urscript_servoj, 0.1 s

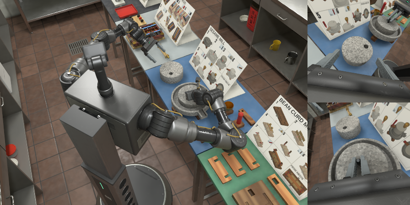R joints 40 49 -39 127 -61 -29 -91, 517 -185 120, 54 54 -64, 71 -70 0, 13. L joints 84 22 -87 44 -63 43 -149, 685 138 148, 1 -79 -62, -100 -1 0, 110. Torso joints 734. Base. Camera -490 -655 1370, 51 38 -77, 52 -85 -8
servoj([0.6959, 0.8515, -0.6832, 2.2091, -1.0697, -0.5123, -1.5946]) # right
rq_move(226) # right
servoj([1.4663, 0.3903, -1.5136, 0.7711, -1.0999, 0.7459, -2.6087]) # left
rq_move(0) # left
set_torso([0.734])
set_base([0.000, 0.000, 0.0000])

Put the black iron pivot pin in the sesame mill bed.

servoj([0.7225, 0.8530, -0.6871, 2.2167, -1.0953, -0.5001, -1.5628]) # right
rq_move(133) # right
servoj([1.4728, 0.3831, -1.5265, 0.7771, -1.1051, 0.7200, -2.6022]) # left
set_base([0.000, 0.000, -0.0004])
